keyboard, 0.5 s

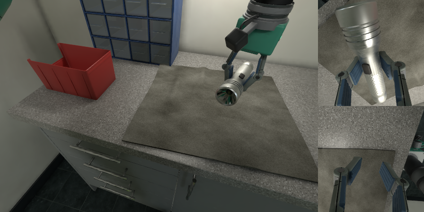R 412 237 202, 0 100 0, -41 0 -91, 34. L 179 213 296, 0 100 0, -80 0 60, 24. Base. Head 14 44. Camera 538, 0 70 72, 100 0 0

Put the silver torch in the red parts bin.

L> a33 w15 e5 x24
